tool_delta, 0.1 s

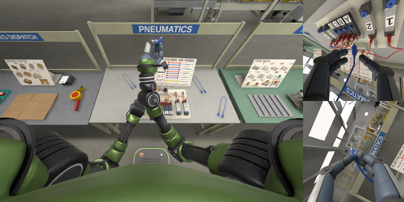R 23 253 425, 32 -22 92, 51 86 3, 2, tips 0 -8 144, 12 9 146, -12 13 147. L -21 722 400, 53 70 48, -80 23 55, 26, tips 0 22 145, 12 -21 147, -12 -21 146. Base. Head 0 60. Camera 937, 0 87 50, 100 0 0

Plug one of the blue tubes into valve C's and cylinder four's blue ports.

R500500500500500500498t500515493i500488495m500485494 L501502517506502495500t500499500i500500500m500501500
